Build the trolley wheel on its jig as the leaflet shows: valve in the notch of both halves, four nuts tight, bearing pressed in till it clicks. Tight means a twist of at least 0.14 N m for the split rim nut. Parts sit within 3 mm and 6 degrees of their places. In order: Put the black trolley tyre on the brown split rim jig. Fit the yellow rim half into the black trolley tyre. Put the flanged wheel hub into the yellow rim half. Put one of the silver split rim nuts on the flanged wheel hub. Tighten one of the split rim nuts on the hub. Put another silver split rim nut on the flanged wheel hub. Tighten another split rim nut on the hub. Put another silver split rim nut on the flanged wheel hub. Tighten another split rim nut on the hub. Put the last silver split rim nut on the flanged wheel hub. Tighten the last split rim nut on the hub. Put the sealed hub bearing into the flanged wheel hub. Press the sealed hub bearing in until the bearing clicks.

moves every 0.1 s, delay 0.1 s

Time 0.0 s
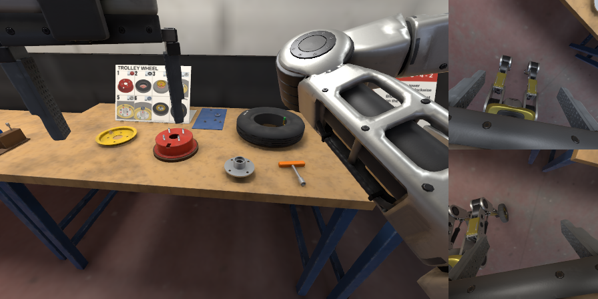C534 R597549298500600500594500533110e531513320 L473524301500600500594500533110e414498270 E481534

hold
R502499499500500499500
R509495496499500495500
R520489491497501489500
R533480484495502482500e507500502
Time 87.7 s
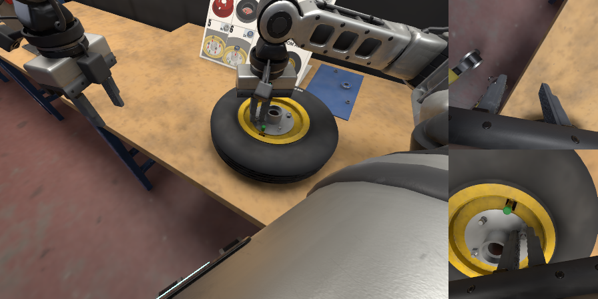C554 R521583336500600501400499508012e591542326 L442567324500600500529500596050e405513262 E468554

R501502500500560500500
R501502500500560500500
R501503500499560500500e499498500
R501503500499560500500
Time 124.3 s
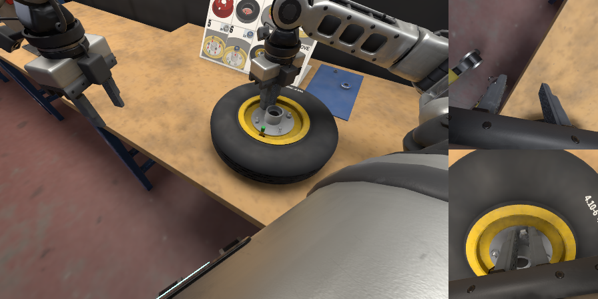C554 R529583349500600500571500570017e595543323 L442567324500600500529500596050e405513262 E468554

R500500500500441500500
R500500500500441500500
R500500500500441500500
R500500500500441500500
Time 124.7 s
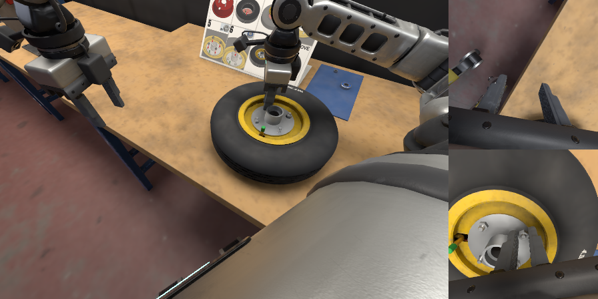C554 R529583349500600500492500600017e595542323 L442567324500600500529500596050e405513262 E468554

R500500500500441500500
R500500500500441500500e500495501
R500500500500442500500
R501500500500442500500
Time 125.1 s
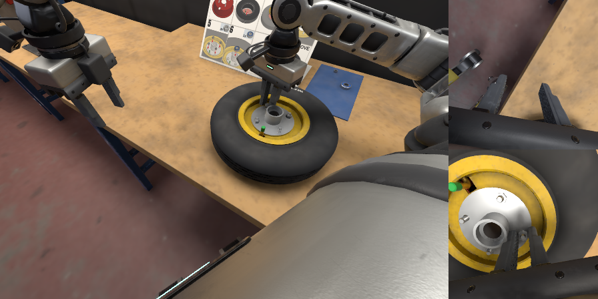C554 R529583349500600500418500558017e595541323 L442567324500600500529500596050e405513262 E468554

R500500500500441500500
R500501500500441500500
R500502500500441500500
R500503500500441500500
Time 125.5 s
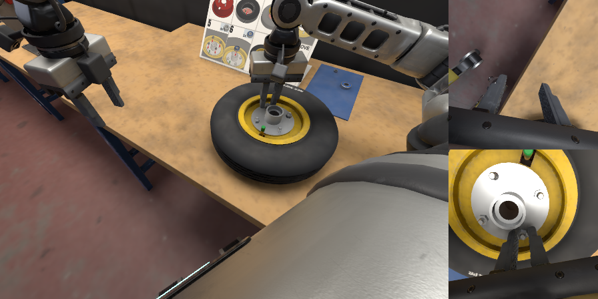C554 R529583349500600500401500486017e595541323 L442567324500600500529500596050e405513262 E468554

R500502500500445500500
R500501500500465500500
hold
hold
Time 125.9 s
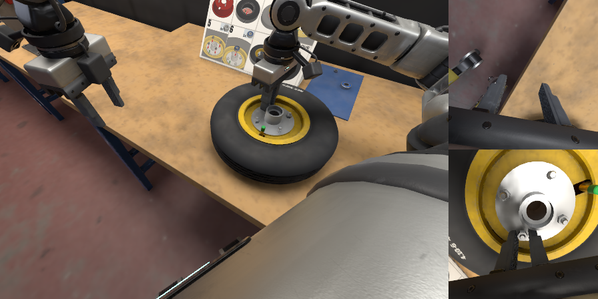C554 R529583349500600500436500423017e595541323 L442567324500600500529500596050e405513262 E468554

hold
R500500500500524500483
R500500500500548500500
R500501500500558500500
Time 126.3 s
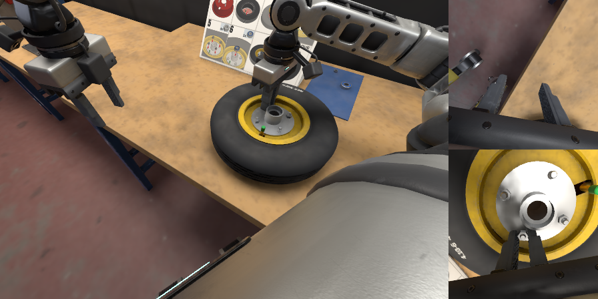C554 R529583349500600500421500439012e595541323 L442567324500600500529500596050e405513262 E468554

R500501500500559500500
R499501500501559500500
R499501500500559500500
R499501500500559500500
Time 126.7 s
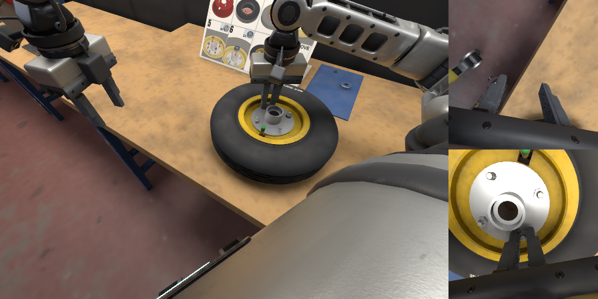C554 R529583349500600500401500511012e595542323 L442567324500600500529500596050e405513262 E468554

R499500500500559500500e501498500
R499500500500559500500
R499500500500559500500
R499501500501559500500
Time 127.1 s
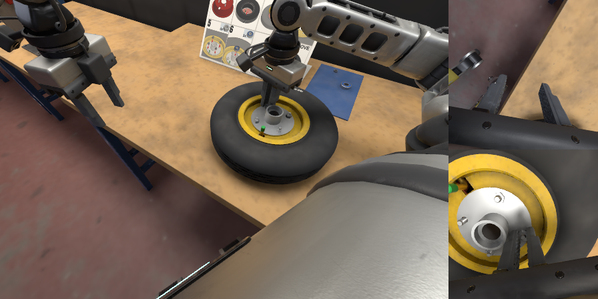C554 R529583349500600500454500589012e595541323 L442567324500600500529500596050e405513262 E468554

R499501500501559500500
R499501500500558501500
R499501500500558501500
R499501500500559500500
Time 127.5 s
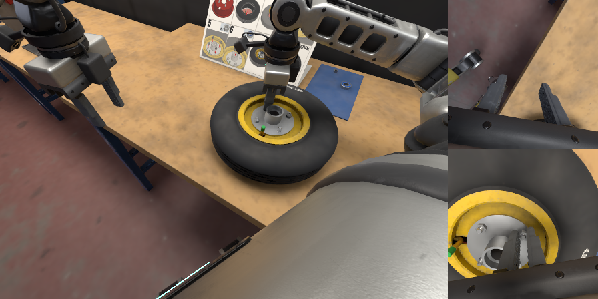C554 R529584349500600500538500593012e595542323 L442567324500600500529500596050e405513262 E468554

R499501500500559500500
R499501500501559500500
R499501501501559500500
R499501501500559501500
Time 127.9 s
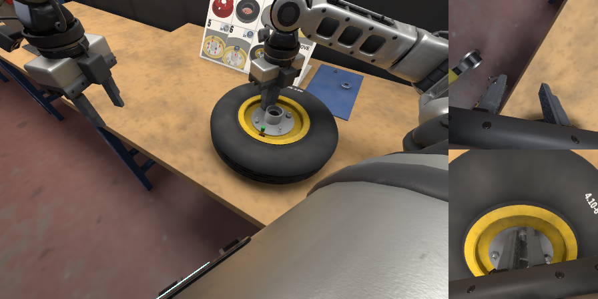C554 R529584349501600500591500540012e595543323 L442567324500600500529500596050e405513262 E468554

R499501501500559501500
R499501501500559500500e501498500
R499501501500559500500
R499501501501559500500
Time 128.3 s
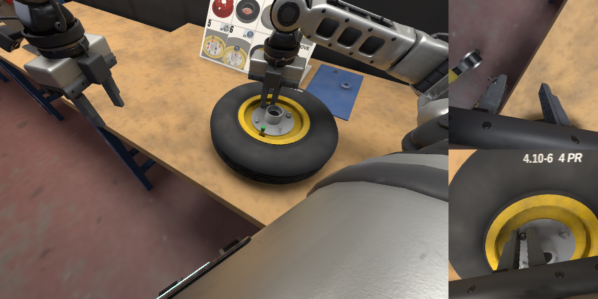C554 R529584349500600500590500456012e594543323 L442567324500600500529500596050e405513262 E468554

R500500500501555500500
R500500500500535500500
R500500500500513500500
hold
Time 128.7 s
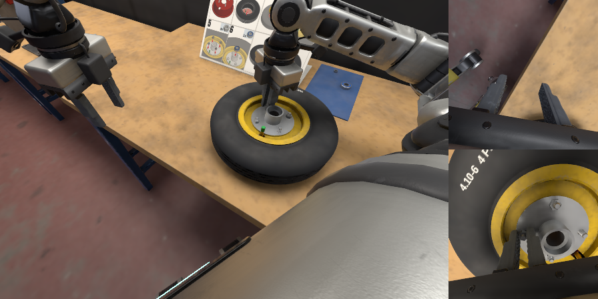C554 R529584349500600500536500407012e594544322 L442567324500600500529500596050e405513262 E468554

hold
R500499500500476500514
R500498500500451500505
R500497500500442500500
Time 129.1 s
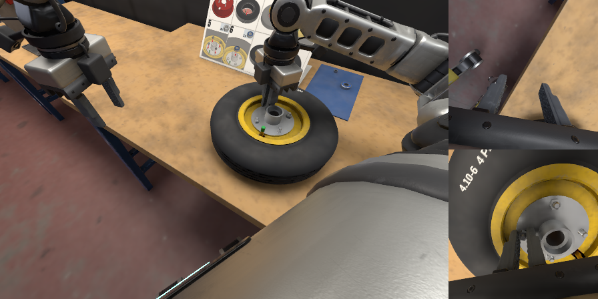C554 R529584349500600500557500418022e594543323 L442567324500600500529500596050e405513262 E468554

R500498500500441500500
R500499500500441500500
R500500500500441500500
R500500500500441500500
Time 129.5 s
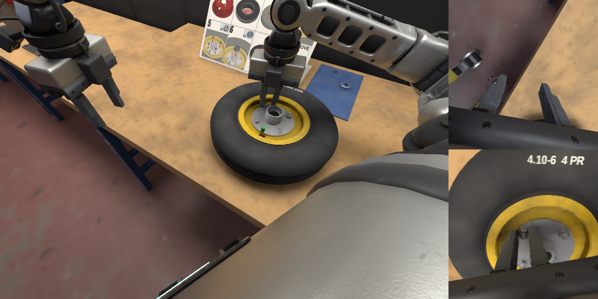C554 R529583349500600500598500480017e594543323 L442567324500600500529500596050e405513262 E468554

R500500500500441500500
R500500500500441500500
R500500500500441500500
R500500500500441500500
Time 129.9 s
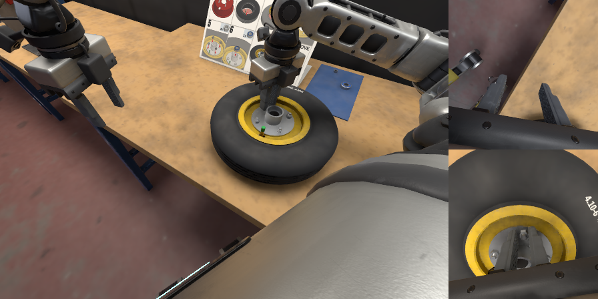C554 R529583349500600500571500570017e595542322 L442567324500600500529500596050e405513262 E468554

R500500500500441499500
R500500500500441499500
R500500500500441500500
R500500500500441500500
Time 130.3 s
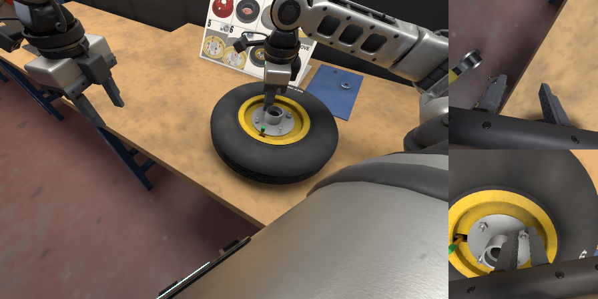C554 R529583349500600500492500600017e595542323 L442567324500600500529500596050e405513262 E468554

R500500500500442500500
R500500500500442500500
R500500500500441500500
R500500500500441500500
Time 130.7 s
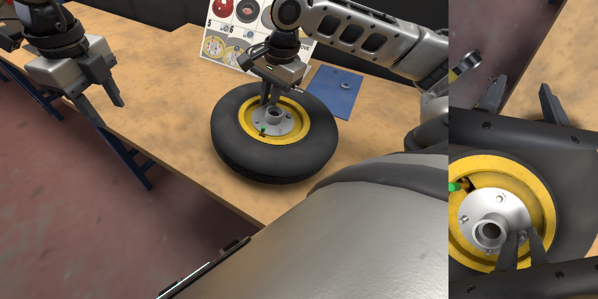C554 R529583349500600500419500558017e595542323 L442567324500600500529500596050e405513262 E468554

R500500501500441500500e500495501
R500501501500441500500
R500501500500441500500
R500502500500441500500
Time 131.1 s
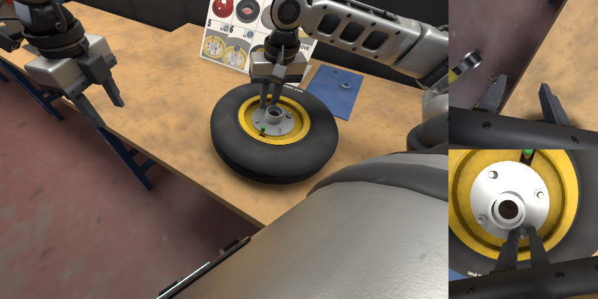C554 R529583349500600500403500475017e595541323 L442567324500600500529500596050e405513262 E468554

R500503500500445500500
R500502500500465500500
hold
hold
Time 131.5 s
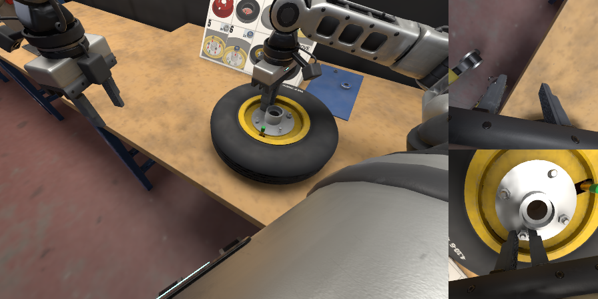C554 R529584349500600500437500422017e595541323 L442567324500600500529500596050e405513262 E468554

hold
R500500500500524500483
R500500500500548500500
R500500500500558500500
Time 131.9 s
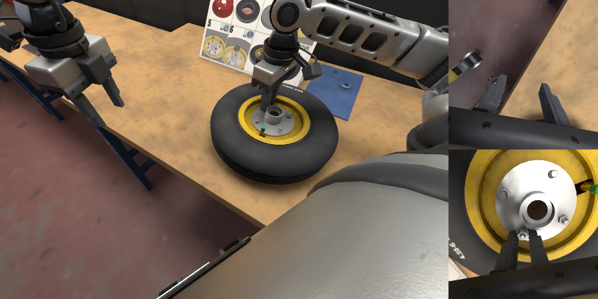C554 R529584349500600500421500439012e595541323 L442567324500600500529500596050e405513262 E468554

R500500499500559500500
R499500499500559500500
R499500499500559500500
R499500499500559500500
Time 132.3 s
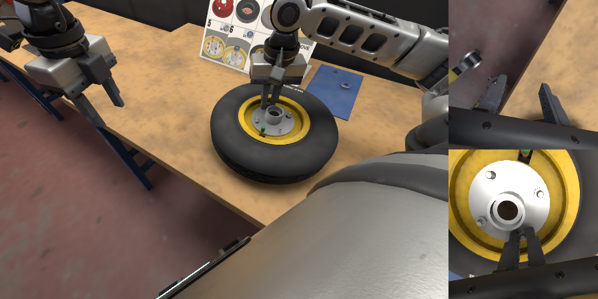C554 R529584349500600500402500522012e595542323 L442567324500600500529500596050e405513262 E468554

R499500499500559500500
R498500499501559500500
R498500500501558500500
R498500500500558501500
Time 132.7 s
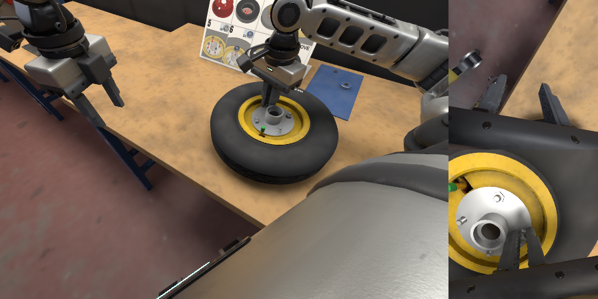C554 R529584349501600500445500583012e595542322 L442567324500600500529500596050e405513262 E468554

R498500500500559501500e501498500
R498500500500559501500
R498500501501559501500
R498500501501559501500
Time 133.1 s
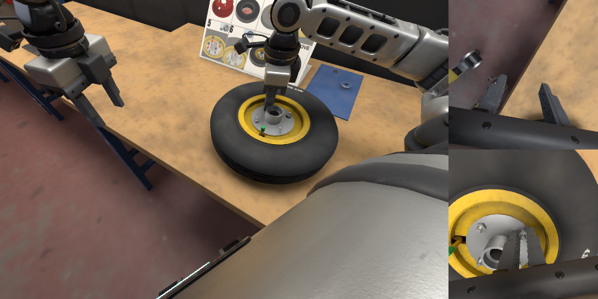C554 R529584349501600500538500592012e595542323 L442567324500600500529500596050e405513262 E468554

R498500501501559501500
R498500502501559500500
R498500502501559500500
R498500502501559500500
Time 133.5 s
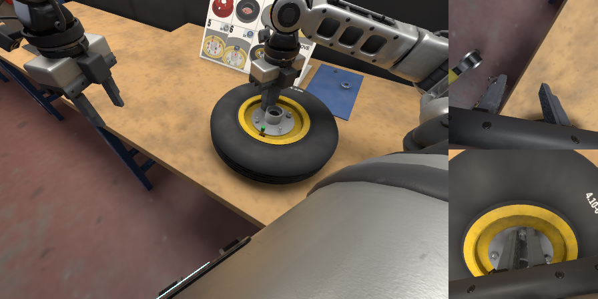C554 R529584348501600499595499530012e594543323 L442567324500600500529500596050e405513262 E468554

R499500502501559501500
R499500502501559501500
R499500502501559500500
R499500502501559500500
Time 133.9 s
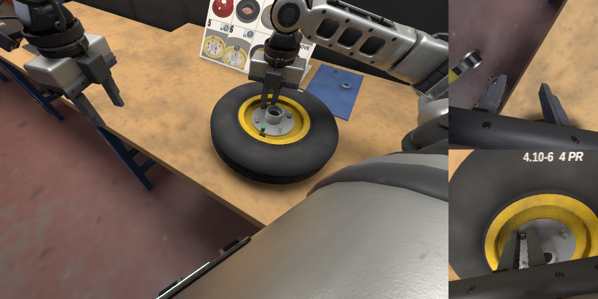C554 R529584348500600499585500447012e594544323 L442567324500600500529500596050e405513262 E468554

R500500502501555500500
R500500501501535500500
R500499501501513500500
hold
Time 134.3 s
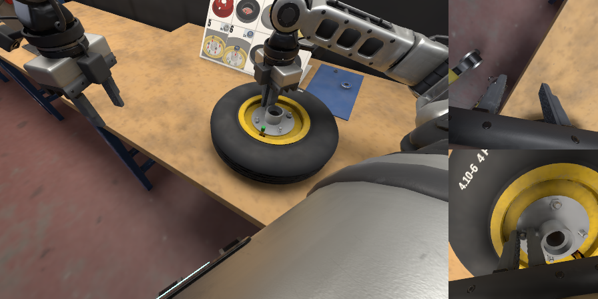C554 R529584348500600500536500407012e594545322 L442567324500600500529500596050e405513262 E468554

hold
R500498501500476500515e500495501
R500498501500452500505
R500497501500442500500
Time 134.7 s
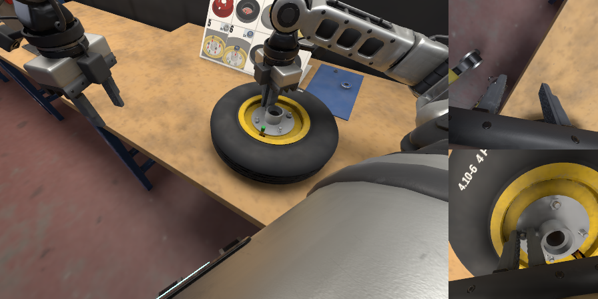C554 R528584349499600500557500418026e594544323 L442567324500600500529500596050e405513262 E468554

R501497500500441500500
R500499500500441500500
R500500500500441500500
R500500500500441500500
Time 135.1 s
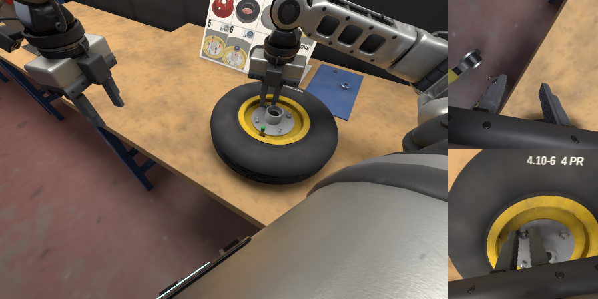C554 R529583349500600500599500490017e595543323 L442567324500600500529500596050e405513262 E468554

R500500500500441500500
R500500500500441500500
R500500499500441500500
R500500499500441500500
